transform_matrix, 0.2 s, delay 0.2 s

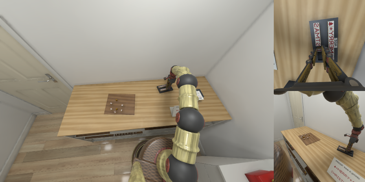R 789 14 896, -8 -4 -100, 88 46 -9, 19. Base. Camera 50 210 1834, 53 14 -84, 26 -96 0
matrix: -0.460 0.884 -0.082 0.789 0.888 0.458 -0.039 0.014 0.003 -0.091 -0.996 0.896; gripper: 0.019
base: 0.000 0.000 0.000

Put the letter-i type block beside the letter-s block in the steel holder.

matrix: -0.469 0.882 -0.050 0.782 0.883 0.468 -0.022 0.024 0.004 -0.055 -0.998 0.893; gripper: 0.013
